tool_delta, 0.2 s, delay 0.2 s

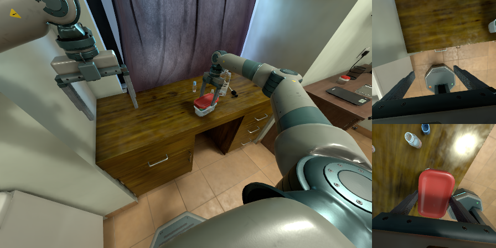R 140 495 690, -17 98 -13, 61 0 -79, 97. L -240 267 320, 0 100 0, 90 0 44, 128. Camera 1351, 0 73 69, 100 0 0

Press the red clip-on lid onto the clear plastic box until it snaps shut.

R498499500500500500490 L500500500500500500500
